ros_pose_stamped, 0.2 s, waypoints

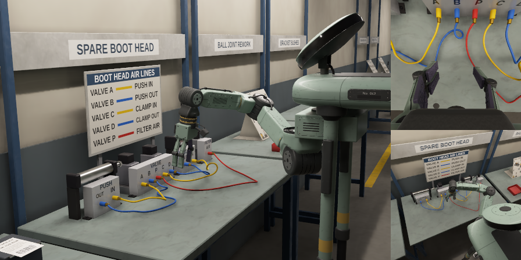R 650 100 139, 15 0 -99, 1 -100 0, 76. Base. Camera -225 1637 576, 46 -87 -18, -88 -47 -2
pose: {position: {x: 0.6504, y: 0.0998, z: 0.1386}, orientation: {x: -0.997, y: -0.006, z: -0.076, w: 0.002}}
gripper: {position: 0.0759}
base: {forward: 0.0000, left: 0.0000, turn_left: 0.000}

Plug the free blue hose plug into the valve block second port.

pose: {position: {x: 0.6170, y: 0.0988, z: 0.1474}, orientation: {x: -0.997, y: -0.006, z: -0.072, w: -0.001}}
gripper: {position: 0.0799}
base: {forward: 0.0001, left: 0.0000, turn_left: 0.000}
